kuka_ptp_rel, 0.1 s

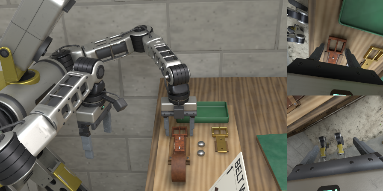R joints 112 39 -81 117 -64 102 -98, 330 -117 162, 0 0 -100, 0 -100 0, 110. L joints 103 35 -103 91 -79 85 -22, 484 155 32, 0 0 -100, 97 23 0, 68. Torso joints 255. Camera 740 -880 764, -30 82 -48, 95 31 -6

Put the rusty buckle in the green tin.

L: PTP_REL {A1 0.00, A2 0.03, A3 0.02, A4 -0.06, A5 0.00, A6 0.00, A7 -0.06}
L: GRIP(27.6)
